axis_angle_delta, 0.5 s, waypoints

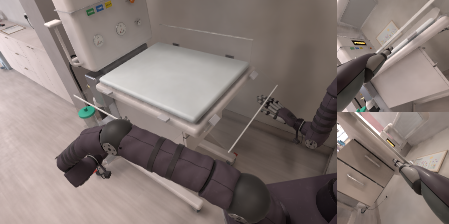R 624 -148 762, 64 51 -58, 45 36 81, 30, tips 61 119 83, 27 160 110, 4 168 119, -18 161 111, -41 136 96. L 507 582 869, 59 -38 -72, -60 39 -70, 29, tips 61 -119 83, 27 -157 113, 4 -168 119, -18 -161 111, -41 -134 100. Camera -196 342 1628, 76 1 -65, -10 -99 -13

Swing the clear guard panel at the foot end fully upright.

right position: -3.4 -3.0 13.2; rotation: -0.62 0.79 0.03 12.4; gripper: 3.3; thumb: 0.0 0.0 0.0; index: 0.0 -0.1 0.1; middle: 0.0 0.6 -0.6; ring: 0.0 0.0 0.0
left position: 1.4 -2.0 9.0; rotation: 0.54 0.84 0.01 11.4; gripper: 3.3; thumb: 0.0 0.0 0.0; index: 0.1 -0.3 -0.3; middle: 0.0 -0.9 -1.1; ring: 0.0 0.0 0.0; little: -0.1 -0.3 -0.4
